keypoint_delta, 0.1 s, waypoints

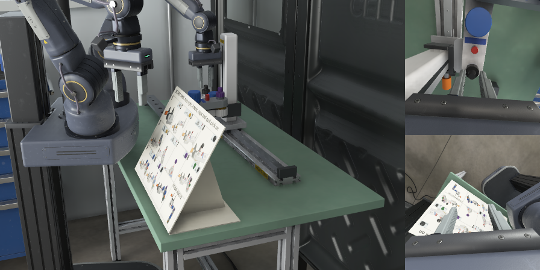R -178 332 1168, 0 100 0, -86 0 51, 60. L 3 458 1783, 0 100 0, -94 0 -34, 26. Base. Camera 664, -1 34 94, 100 2 0

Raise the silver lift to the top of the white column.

R500500500499500499499500499 L490485511501501498501501498 B500500500
